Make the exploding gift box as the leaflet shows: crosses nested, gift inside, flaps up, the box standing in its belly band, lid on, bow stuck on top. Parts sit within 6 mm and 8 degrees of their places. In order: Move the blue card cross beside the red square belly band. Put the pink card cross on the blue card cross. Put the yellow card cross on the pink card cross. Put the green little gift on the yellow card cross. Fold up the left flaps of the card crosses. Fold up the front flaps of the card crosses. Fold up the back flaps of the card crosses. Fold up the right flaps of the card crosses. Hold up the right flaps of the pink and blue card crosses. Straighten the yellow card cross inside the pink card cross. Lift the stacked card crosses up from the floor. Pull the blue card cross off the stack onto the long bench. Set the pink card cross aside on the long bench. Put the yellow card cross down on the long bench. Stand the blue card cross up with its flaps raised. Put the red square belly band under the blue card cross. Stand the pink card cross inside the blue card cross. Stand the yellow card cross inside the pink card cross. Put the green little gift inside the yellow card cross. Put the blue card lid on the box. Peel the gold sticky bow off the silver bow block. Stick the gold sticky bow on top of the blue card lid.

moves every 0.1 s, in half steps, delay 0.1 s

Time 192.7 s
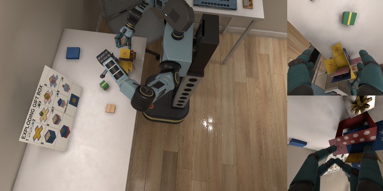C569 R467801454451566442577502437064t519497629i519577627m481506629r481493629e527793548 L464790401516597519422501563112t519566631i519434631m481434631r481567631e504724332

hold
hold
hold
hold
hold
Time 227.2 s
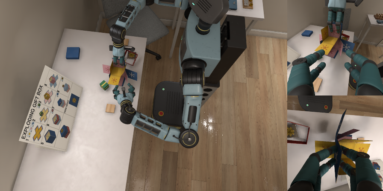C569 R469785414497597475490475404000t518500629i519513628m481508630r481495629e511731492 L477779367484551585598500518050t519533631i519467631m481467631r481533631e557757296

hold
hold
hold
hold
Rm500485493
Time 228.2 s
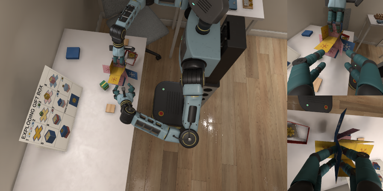C569 R469785414497597475490475404000t518501628i519512628m481507630r481497629e511731492 L477779367484551585598500518050t519533631i519467631m481467631r481533631e557757296

hold
L499502502502500494500t500505500i500495500m500495500r500505500
L496504502503498488500t500507500i500492500m500492500r500508500
L490510501505498477500
Rm500484491 L487512501506496468500
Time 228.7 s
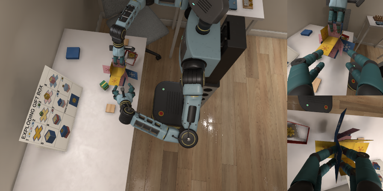C569 R469785414497597475490475404000t518501628i519512628m481508631r481497629e511731492 L477780368486551585598496518060t519538631i519462631m481463631r481538631e556757296

L484514499508496462500
L484516499508496462500
L484516499508496462500
L486516500508496462500
L486516500509496461500
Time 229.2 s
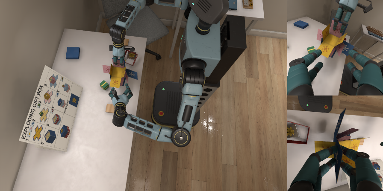C569 R469785414497597475490475404000t518501628i519512629m481507631r481497629e511731492 L473783367497548588593470519064t519540631i519460631m481460631r481540631e549756297

L484516502509496461500
L483516501507496459500
L484516502506496461500
L486514500508494462500
L486516500508494462500
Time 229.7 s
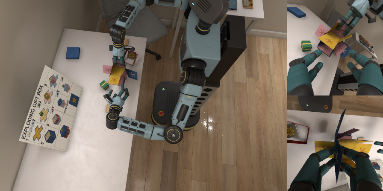C569 R469785414497597475490475404000t518500628i519513629m481508630r481497629e511731492 L469786367508541591580443519064t519540631i519460631m481460631r481540631e541761302

L486516500508496462500
L484518502508496462500
L484518502508496462500
L483516501509496461500
L484516502509496461500
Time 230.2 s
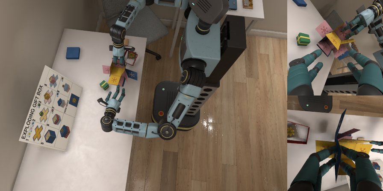C569 R469785414497597475490475404000t518500628i519513629m481508630r481497629e511731493 L466790367515532594561422517064t519540631i519460631m481460631r481540631e534765307

L483516503506496461500
L485516505506496461500
L486516503506496461500
L487516501508496462500
L486516500508496462500
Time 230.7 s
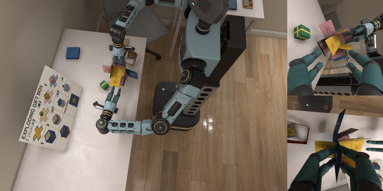C569 R469785414497597475490475404000t518500628i519513629m481508630r481496629e511731493 L462793367520521596536408512064t519540631i519460631m481460631r481540631e527767314

L484516502508496462500
L485518505508496462500
L487516508508496462500
L491514513506496466500
L500510526504496476500
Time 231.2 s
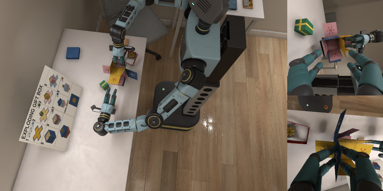C569 R469785414497597475490475404000t518500628i519513629m481508630r481496630e511731493 L458797367522508597509401507064t519540631i519460631m481460631r481540631e520768322

Rt501507497i499487494m499484492r499514492 L506506538
L511504548
L513502554
L512502558500500500500
L514500559
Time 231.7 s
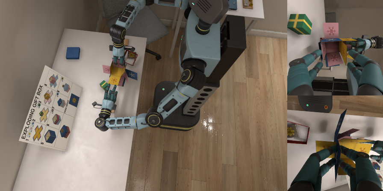C569 R469785414497597475490475404000t519500629i519513629m481508630r481497629e511731493 L459799375521506598501400506064t519540631i519460631m481460631r481540631e520771325

L513500554
L513498546
L510500535
L507500526
hold
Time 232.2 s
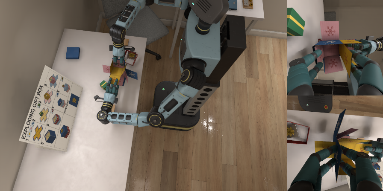C569 R469785414497597475490475404000t519500629i519513629m481508630r481497629e511731492 L461799385521506598501400506064t519540631i519460631m481460631r481541631e523774325

hold
hold
L503498502
hold
hold
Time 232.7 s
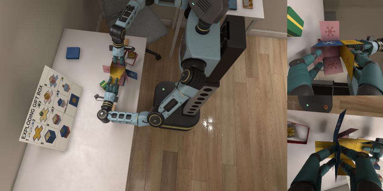C569 R469785414497597475490475404000t520500629i519513629m481508630r481497629e511731492 L461799386521506598501400505064t519540631i519460631m481460631r481541631e523774326

hold
hold
hold
hold
hold
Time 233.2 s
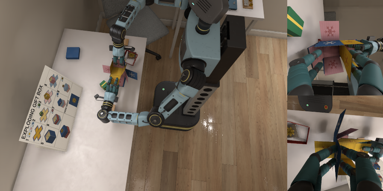C569 R469785414497597475490475404000t520500629i519513629m481508630r481497629e511731492 L461799386521506598501400505064t519540631i519460631m481460631r481541631e523774326

Rt499508495
hold
hold
hold
hold
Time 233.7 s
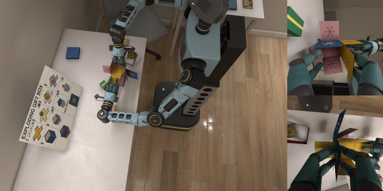C569 R469785414497597475490475404000t519500628i519513629m481508630r481497629e511731492 L461799386521506598501400505064t519540631i519460631m481460631r481541631e523774326

hold
hold
hold
hold
hold
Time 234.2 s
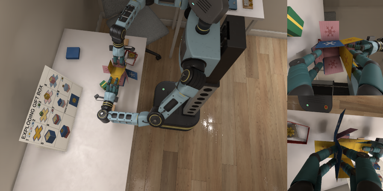C569 R469785414497597475490475404000t519500628i519513629m481508630r481497629e511731492 L461799386521506598501400505064t519540631i519460631m481460631r481541631e523774326

L503496502t500497500i500503500m500503500r500497500
L503492502t500495500i500505500m500505500r500495500
L502488501t500495500i500505500m500505500r500495500
L502484501t500495500i500505500m500505500r500495500
L502482501t500495500i500505500m500505500r500495500
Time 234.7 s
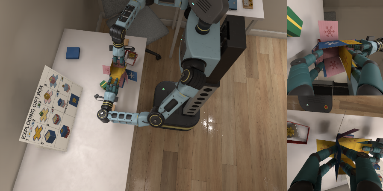C569 R469785414497597475490475404000t519500628i519513629m481508630r481497629e511731492 L461798386521506598501400506055t519535631i519464631m481464631r481537631e523774325

L504482501t500495500i500505500m500505500r500495500
L504484501t500495500i500505500m500505500r500495500
L504486501t500495500i500505500m500505500r500495500
L503488502t500495500i500505500m500505500r500495500
L503490502t500495500i500505500m500505500r500495500
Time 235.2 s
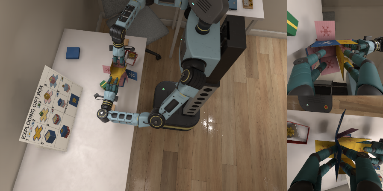C569 R469785414497597475490475404000t519500628i519513629m481508630r481497629e511731492 L461795386521506598501400506041t519528631i519471631m481471631r481530631e524773324

Lt500495500i500505500m500505500r500495500
Lt500495500i500505500m500505500r500495500
Lt500495500i500505500m500505500r500495500
Lt500495500i500504500m500505500r500495500
Lt500495500i500504500m500505500r500495500
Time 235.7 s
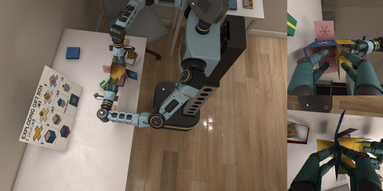C569 R469785414497597475490475404000t519500628i519513629m481508630r481497629e511731492 L461794386521506598501400506026t519520631i519478631m481478631r481523631e524773323

Lt500495500i500504500m500505500r500495500
Lt500495500i500504500m500505500r500495500
Lt500495500i500504500m500505500r500495500
L502498504t500495500i500504500m500505500r500495500
Lt500495500i500504500m500505500r500495500
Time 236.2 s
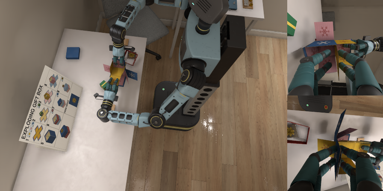C569 R469785414497597475490475404000t519500628i519513629m481509631r481496629e511731492 L461794386521506598501400505013t519512631i519483631m481485631r481516631e524773323

Rt500508497i500488495m500482491 Lt500495500i500504500m500505500r500495500
Lt500495500i500502500m500502500r500495500
Lt500495500i500498500m500499500r500495500
Lt500497500i500498500r500495500
Lt500501500r500495500
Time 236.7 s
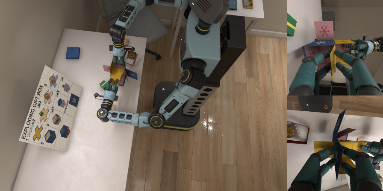C569 R469785414497597475490475404000t519501629i519514629m481509631r481496629e511731492 L461794386521506598501400505003t519505631i519486631m481488631r481509631e524773324

Lt500498499i500505499m500505499r500497499
Lt500493497i500512496m500513495r500491495
L503498499t500487494i500520492m500520491r500484491
L502498494t500487493i500520490m500521489r500481488
L502498489i500518491r500482489
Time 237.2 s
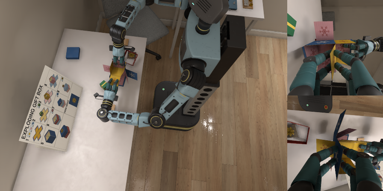C569 R469785413497597475490475404000t519501629i519514629m481509631r481496629e511731492 L461794386521506598501400505000t519502630i519490630m481492630r481504630e524773324

L500498486m500519490
L500496488
L499498487
L500498486
L499498483
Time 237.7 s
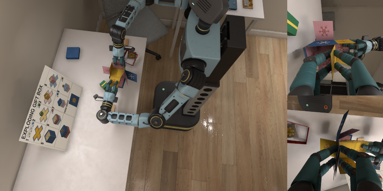C569 R469785413497597475490474404000t519501629i519514629m481509631r481497629e511731492 L461794384521505598501400505000t519502630i519490630m481492630r481504629e524773323

Ri500487495m500482491 L499498483
R502498504500500500500t500504497i500485494r500511494 L503500502
Ri500483493m500478488r500510494
Rt500507496m500478489r500514492
Ri500486494m500480490
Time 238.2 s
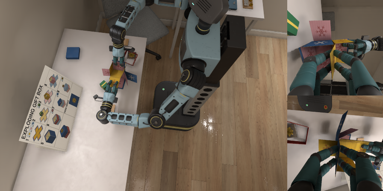C569 R469786413497597474490474404000t519502628i519514630m481509631r481497629e511732492 L461794383521505598501400505000t519502630i519490630m481492630r481504629e524773323

R503498502
Rm500481490
hold
hold
Lt500489494i500519490m500520489r500484491
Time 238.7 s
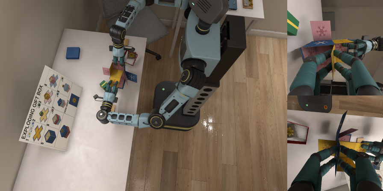C569 R469785413497597474490474404000t519502628i519514630m481509631r481497629e511732492 L461794383521506598501400505000t519502629i519490630m481492630r481504629e524773323

hold
hold
hold
hold
hold
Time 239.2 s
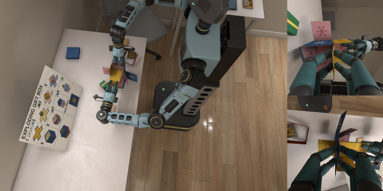C569 R469785413497597474490474404000t519502628i519514630m481509631r481497629e511732492 L461794383521506598501400505000t519502630i519490630m481492630r481504629e524773323

hold
hold
Rm500482491r500516491
hold
hold
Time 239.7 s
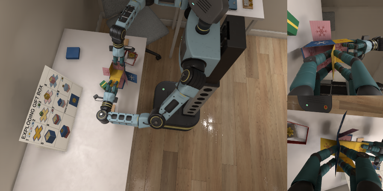C569 R469785413497597474490474404000t519502629i519514630m481508631r481497629e511732492 L461794384521506598501400505000t519502630i519490630m481492630r481504629e524773323

hold
hold
L505498503
L507498507
L508500510
